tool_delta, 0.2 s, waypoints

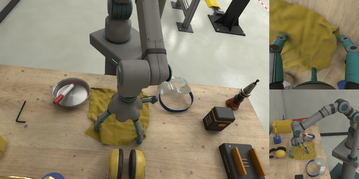R 45 636 329, -1 100 -1, -26 -1 -97, 181, tips 0 -104 179, 84 49 181, -86 50 181. Camera 654, 12 78 62, 99 -15 0

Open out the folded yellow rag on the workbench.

R500500496499500500493t500504501i498499500m502499500
